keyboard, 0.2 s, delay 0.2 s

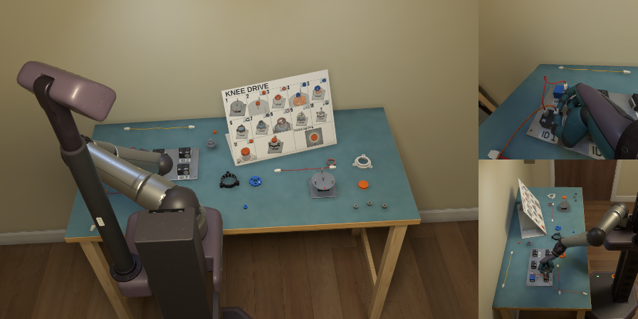R -507 1387 1305, -69 72 2, 0 -3 100, 1, tips 17 35 106, 20 57 109, 7 45 62, -11 43 56, -22 42 51. Base. Camera 1429, -5 72 69, 100 7 0

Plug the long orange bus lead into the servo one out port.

> f2 q4 x1 thumb 1 2 -1 index 1 -1 -1
